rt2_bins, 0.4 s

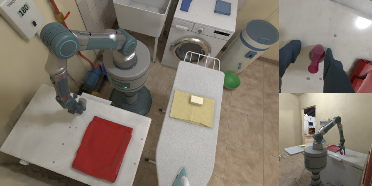R 451 -199 26, -1 0 -100, 0 100 0, 61. Camera 620 270 1092, -38 -10 -92, -31 95 2

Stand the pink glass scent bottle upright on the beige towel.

0 128 128 129 128 128 128 196
